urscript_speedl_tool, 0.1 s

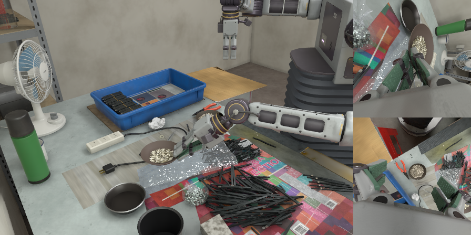R 198 403 1211, 0 100 0, -15 0 -99, 112. L -21 573 780, -78 62 5, -62 -78 2, 6. Camera 1416, -3 50 87, 100 6 0

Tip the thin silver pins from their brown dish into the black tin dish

speedl(in_tool([0.000, 0.001, 0.000, 0.00, 0.00, 0.00]), a=5) # right
rq_move(0) # right
speedl(in_tool([0.003, 0.000, 0.005, 0.00, 0.00, 0.00]), a=5) # left
rq_move(255) # left
